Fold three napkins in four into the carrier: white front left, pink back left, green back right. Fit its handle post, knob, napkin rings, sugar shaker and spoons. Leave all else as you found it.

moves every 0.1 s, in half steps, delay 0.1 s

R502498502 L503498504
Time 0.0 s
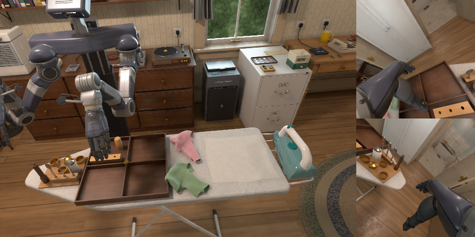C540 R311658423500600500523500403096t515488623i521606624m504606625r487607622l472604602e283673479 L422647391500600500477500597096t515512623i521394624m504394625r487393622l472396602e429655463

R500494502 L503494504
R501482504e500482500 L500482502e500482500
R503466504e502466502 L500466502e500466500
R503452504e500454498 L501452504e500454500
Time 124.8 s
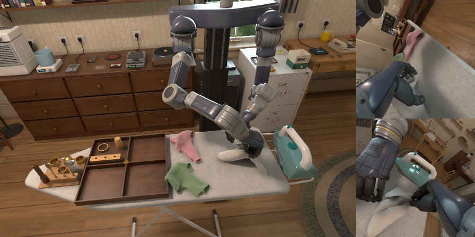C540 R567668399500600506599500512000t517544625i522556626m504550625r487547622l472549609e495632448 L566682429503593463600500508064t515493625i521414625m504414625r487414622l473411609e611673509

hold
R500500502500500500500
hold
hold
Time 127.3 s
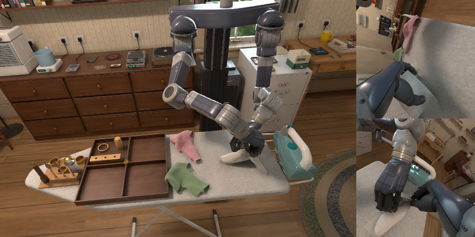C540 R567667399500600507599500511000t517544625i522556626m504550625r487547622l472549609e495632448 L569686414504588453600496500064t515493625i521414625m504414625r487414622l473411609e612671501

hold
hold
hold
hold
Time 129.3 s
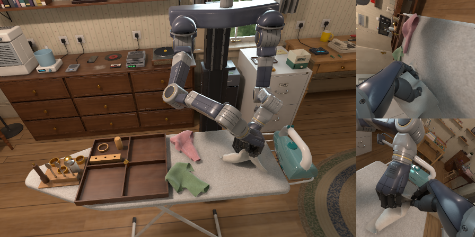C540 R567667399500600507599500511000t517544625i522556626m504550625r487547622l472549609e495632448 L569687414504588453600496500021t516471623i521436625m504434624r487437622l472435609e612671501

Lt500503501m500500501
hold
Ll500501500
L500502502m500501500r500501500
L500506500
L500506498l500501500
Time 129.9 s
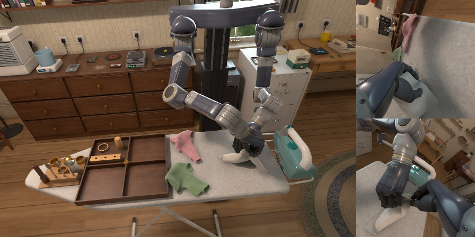C540 R567667399500600507599500511000t517544625i522556626m504550625r487547622l472549609e495632448 L569688414504588453600496500024t515474624i521436625m504434625r488439622l472437609e612671501

hold
L500500500
L500500502
hold
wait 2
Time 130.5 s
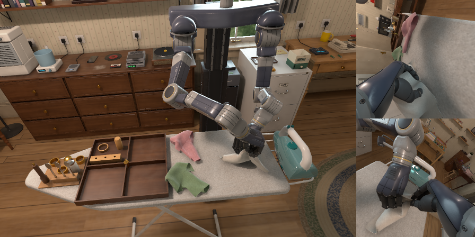C540 R567667399500600507599500511000t517544625i522556626m504550625r487547622l472549609e495632448 L569688413504588453600496500024t515474624i521436625m504435625r488440622l472438609e612671501

Lt500496500i500502500m500501500
Lt501490498i500505499m500503499
Lt501483495i500509498m500505498r500501500
Lt501482494i500510497m500506498r500502500l500502500
Lt501488496
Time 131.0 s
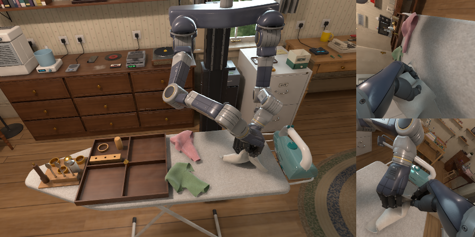C540 R567667399500600507599500511000t517544625i522556626m504550625r487547622l472549609e495632448 L569688413504588453600496500007t516462621i521442624m504438624r488440622l472438609e612671501

Lm500503500r500502500l500502500
Lt500494499i500505499m500503500r500502500l500502500
Lt500494498r500502500
Lt500493498i499507498m500503499r500503500l500502500
Lt500492497i499508498m500504499r500503500l500503500
hold
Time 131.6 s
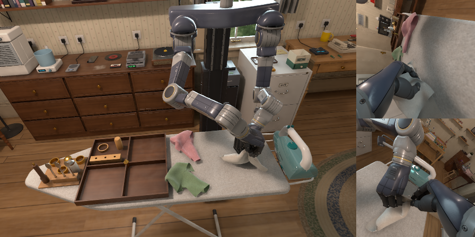C540 R567667399500600507599500511000t517544625i522556626m504550625r487547622l472549609e495632448 L569688413504588453600496500000t516458621i521443624m504442624r488444622l472441609e612671501

Lt501491497
Lt501490497i500509497m500504499r500502500l500502500
L501494504502500500500
L500486508506500501500t501489496
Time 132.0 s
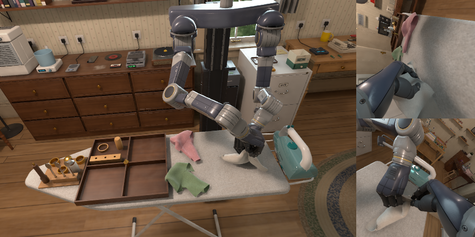C540 R567667399500600507599500511000t517544625i522556626m504550625r487547622l472549609e495632448 L569688413504588453600496500000t516458622i521443625m504444624r488447622l472445609e612671501

L498480511509498502500i499510497m501504499r500501500l501502500
L496478511509498502500r500501500
L496478513508498500500m501505499
L498478513508498500500t501488495i500511496m500505498r500502500
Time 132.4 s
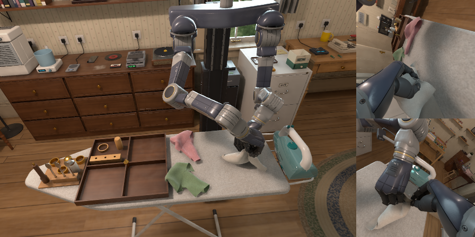C540 R567667399500600507599500511000t517544625i522556626m504550625r487547622l472549609e495632448 L569684415503591459600497501000t516458622i520444625m504444625r488448622l473447610e612670499

L498482511506500501500t501487495l500501500
L499490506504500501500
Li499511496
hold
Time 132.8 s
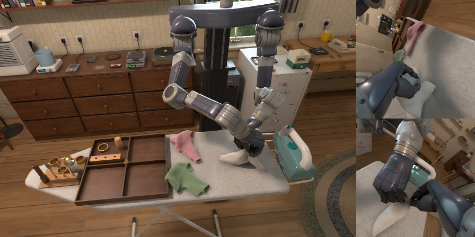C540 R567667399500600507599500511000t517544625i522556626m504550625r487547622l472549609e495632448 L568682417503593463600497501000t517459622i522444625m504445625r488450622l473448610e612669497

hold
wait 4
L499490504504500499500
L497482507508500500500
L494474509513498502500
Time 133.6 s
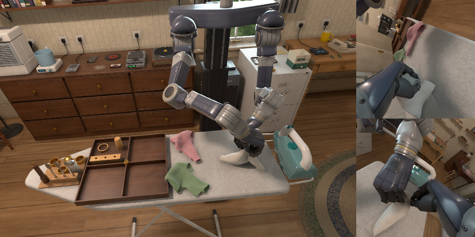C540 R567667399500600507599500511000t517544625i522556626m504550625r487547622l472549609e495632448 L568681417503593464600497501000t517459622i521444625m504445625r488450622l473448610e611669496

L494468511517496503500
L494464513517496503500
L494466513517498503500
L496472511515498501500
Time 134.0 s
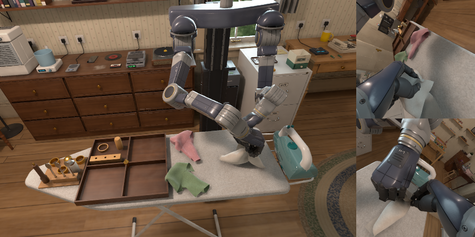C540 R567667399500600507599500511000t517544625i522556626m504550625r487547622l472549609e495632448 L567675420502597475600499503000t517459622i521444625m504445625r488450622l473448610e611667490

L498478509510498500500
L499488504
L498496502502500500500
hold
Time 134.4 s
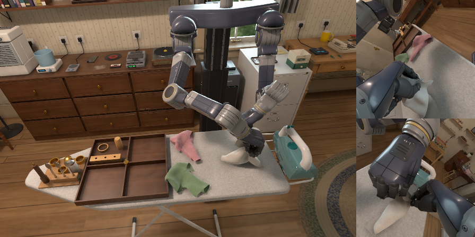C540 R567667399500600507599500511000t517544625i522556626m504550625r487547622l472549609e495632448 L566670421502598482600499504000t517459622i521444625m504445625r488450622l473448610e610664486

hold
hold
hold
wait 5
L502512500
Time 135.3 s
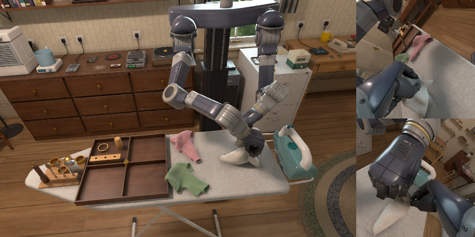C540 R567667399500600507599500511000t517544625i522556626m504550625r487547622l472549609e495632448 L566670421502598483600499504000t517459622i521444625m504445625r488450622l473448610e610664486

L502524498
L503528495
L503524495
L502516498
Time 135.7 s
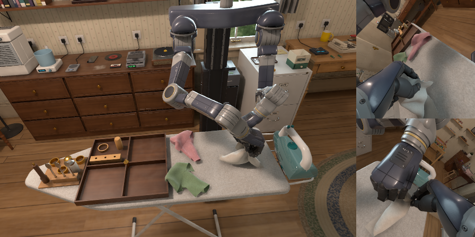C540 R567667399500600507599500511000t517544625i522556626m504550625r487547622l472549609e495632448 L567675420502598483600499504000t517459622i521444625m504445625r488450622l473448610e610665487

hold
hold
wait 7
Lt500492497i499506497m500500499r499496501l499496501
Lt499510501i500491500m500487501r499482501l498488502
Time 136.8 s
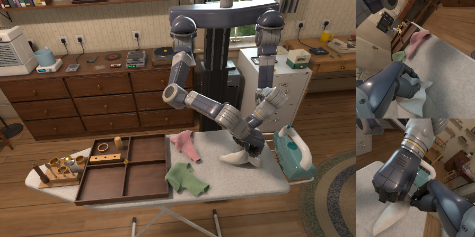C540 R567667399500600507599500511000t517544625i522556626m504550625r487547622l472549609e495632448 L567677420502598483600499504000t517459622i521444625m504445625r488450622l473448610e610665488

Lt498526503i500479501m500481501r499470501l499472500
Lt499531502i500474500m500478500r500477499l500473499
Lt499522501i500481500m500483500r501488499
Lr501493498l501491498
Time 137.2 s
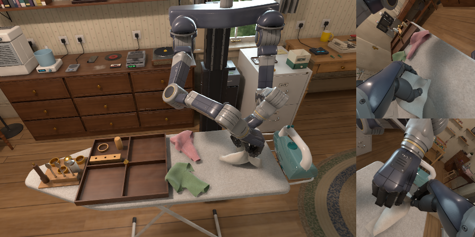C540 R567667399500600507599500511000t517544625i522557626m504550625r487547622l472549609e495632448 L567677420502598483600499504037t515479625i521426626m504427626r486424623l471424611e610665488

Lt500503500l501497499
hold
hold
hold
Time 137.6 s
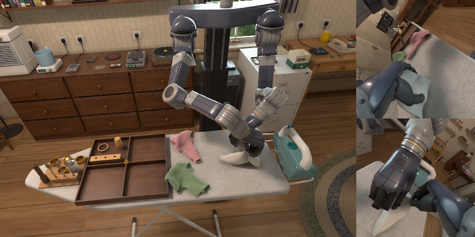C540 R567667399500600507599500511000t517544625i522557626m504550625r487547622l472549609e495632448 L567677420502598483600499504056t515489624i521418625m504418625r487417621l472415609e610665488

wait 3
L502482512498496502500
L505466524496492503500
L509456533496486503500
L511452535496482503500
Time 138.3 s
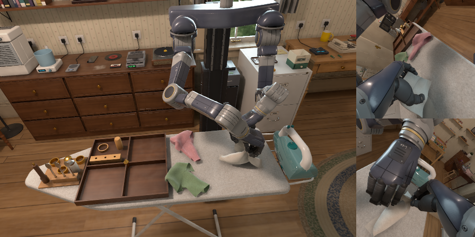C540 R567667399500600507599500511000t517544625i522557626m504550625r487547622l472549609e495632448 L567672423501598481600500509056t515489624i521418625m504418625r487417621l472415609e611666489

L515466524499478504500
L518484509505478503500
L521492502507478503500
L522492500507476503500
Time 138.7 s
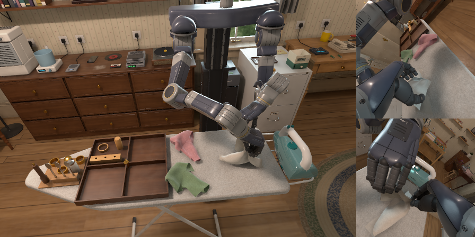C540 R567667399500600507599500511000t517544625i522557626m504550625r487547622l472549609e495632448 L571666427502598482597503525056t515489624i521418625m504418625r487417621l473415609e611667492

L522494500509476502500
L522494500509476502500
L524494497507476503500
L524496495507476503500
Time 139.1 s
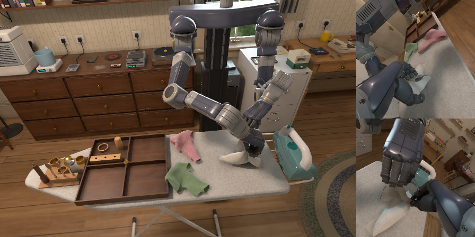C540 R567667399500600507599500511000t517544625i522557626m504550625r487547622l472549609e495632448 L576665426502599488590503543056t515489624i521418625m504418625r487417621l473415609e611668493

L522496496509476502500
L522496496509476502500
L521496494507476503500
L519498494507476503500
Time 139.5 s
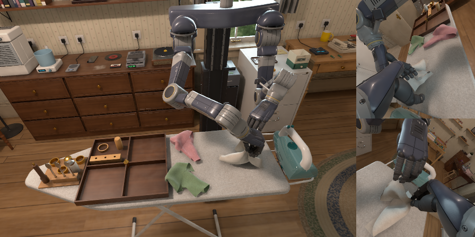C540 R567667399500600507599500511000t517544625i522557626m504550625r487547622l472549609e495632448 L581664425501600495581502559056t515489624i521418625m504418625r487417621l473415609e611668493

L517498495507476503500
L515500493506476501500
L513500493502476502500
L511500494500476500500
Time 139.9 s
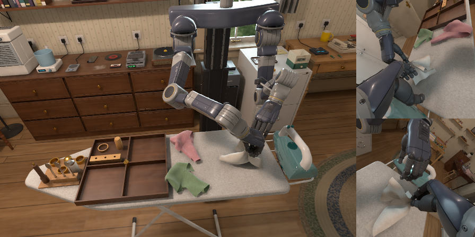C540 R567667399500600507599500511000t517544625i522557626m504550625r487547622l472549609e495632448 L584664423500600500569500573056t515489624i521418625m504418625r487417621l473415609e611668493

L511500496500476500500
L511500494500474500500
L511502492500474500500
L511504492500476498500
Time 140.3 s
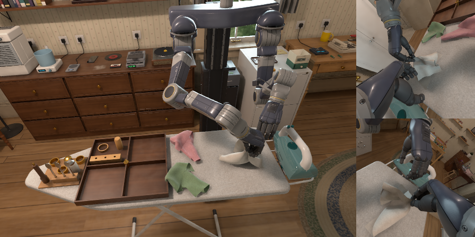C540 R567667399500600507599500511000t517544625i522557626m504550625r487547622l472549609e495632448 L587664421500600500553500585056t515489624i521418625m504418625r487417621l473415609e611668494

L511504492500476498500
L509504492498474500500
L508506490498474500500
L508506488500476500500
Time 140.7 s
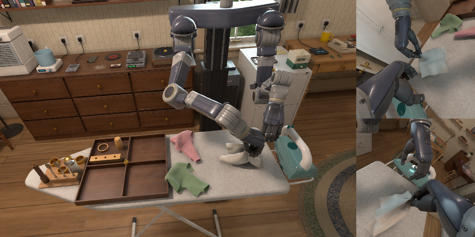C540 R567667399500600507599500511000t517544625i522557626m504550625r487547622l472549609e495632448 L589666419500600500536501593056t515489624i521418625m504418625r487417621l473415609e610669496

L508506488500476500500
L506506491500476500500
L505506493500480500500
L503504495500486498500
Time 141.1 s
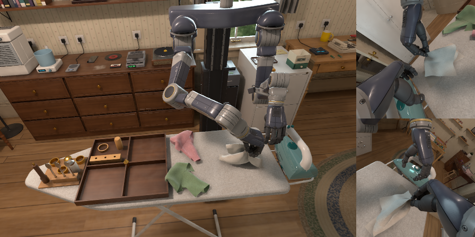C540 R567667399500600507599500511000t517544625i522557626m504550625r487547622l472549609e495632448 L591667416500600500518500598056t515489624i521418625m504418625r487417621l473415609e609669496

L502502498500492498500
hold
hold
hold
R500504498
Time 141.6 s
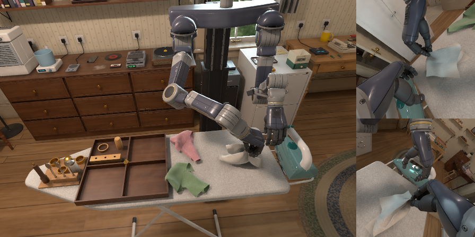C540 R567667399500600507599500511000t517544625i522557626m504550625r487547622l472549609e495632448 L591668416500600500513500599056t515489624i521418625m504418625r487417621l473415609e609669496

R498512492
R500520488
R499526486
R499530486
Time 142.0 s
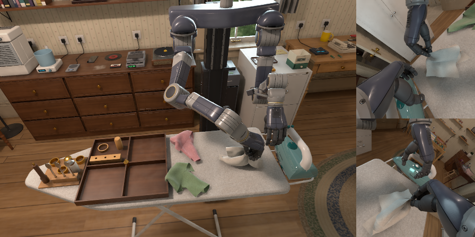C540 R567671396500600507599500511000t517544625i522557626m504550625r487547622l472549609e496632447 L591668416500600500513500599056t515489624i521418625m504418625r487417621l473415609e609669496

R500530488
R500530490
R500532492
R499534494
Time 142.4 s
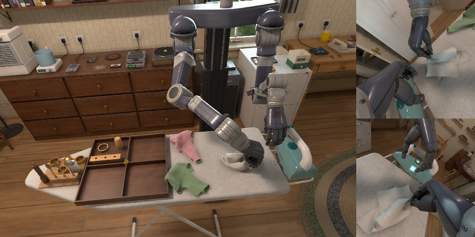C540 R567678393500600507599499511000t517544625i522557626m504549625r487547622l472549609e499632447 L591668416500600500513500599056t515489624i521418625m504418625r487417621l473415609e609669496

R499534496
R500526498
R500518498
R500510500
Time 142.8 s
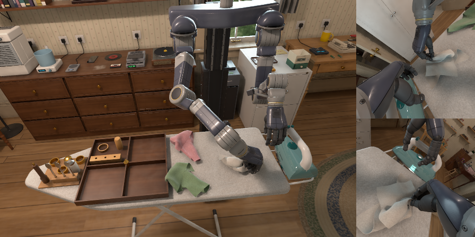C540 R567685392500600507599500511000t517544625i522557626m504549625r487547622l472549609e502633448 L591668416500600500513500599056t515489624i521418625m504418625r487417621l473415609e609669496

hold
hold
R499498504
hold
Rt500522491
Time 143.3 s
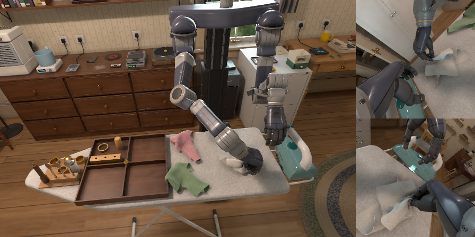C540 R567686392500600507599500511000t517544625i522557626m504549625r487547622l472549609e503634448 L591668416500600500513500599056t515489624i521418625m504418625r487417621l473415609e609669496

Rt500512495i498493497m500502499r500506501l499506501
Rt499492499i499506499m500512500r499515501l498515501
Rt498479500i499515500m500517501r500523500l500522500
Rt498477500i500515499m500521501r500516499l501517500
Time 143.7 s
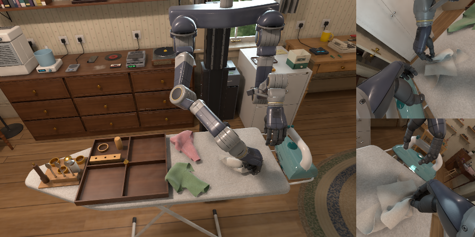C540 R567686392500600507599500511000t517543624i521559626m504555624r487556623l471558610e502634448 L591668416500600500513500599056t515489624i521418625m504418625r487417621l473415609e609669496

Rt499481500i500511500r501508498
Rt500492500r501506499l501506499
Rt500497500
hold
